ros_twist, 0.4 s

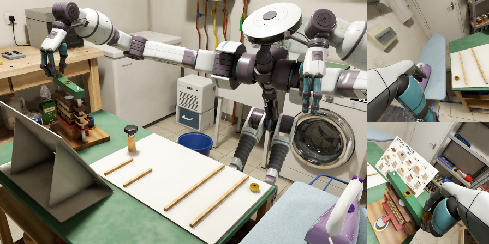R 707 -702 264, -1 0 -100, 100 9 -1, 22, tips 21 37 153, 34 79 154, 9 79 154. L 514 251 286, 0 0 -100, -94 -34 0, 119, tips 21 14 152, 30 -130 154, 6 -130 154. Camera 1583 393 684, -78 -44 -44, -50 87 3

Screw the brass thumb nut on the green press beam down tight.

right_twist: {linear: {x: -0.002, y: 0.003, z: -0.001}, angular: {x: 0.01, y: -0.01, z: -1.80}}
right_gripper: {position: 0.007}
right_thumb: {thumb_x: 0.000, thumb_y: 0.003, thumb_z: 0.001}
right_index: {index_x: -0.002, index_y: -0.004, index_z: 0.000}
right_middle: {middle_x: -0.002, middle_y: -0.002, middle_z: 0.000}
left_twist: {linear: {x: 0.000, y: -0.001, z: 0.000}, angular: {x: 0.00, y: 0.00, z: 0.00}}
left_gripper: {position: 0.119}
left_thumb: {thumb_x: 0.000, thumb_y: 0.000, thumb_z: 0.000}
left_index: {index_x: 0.000, index_y: 0.000, index_z: 0.000}
left_middle: {middle_x: 0.000, middle_y: 0.000, middle_z: 0.000}
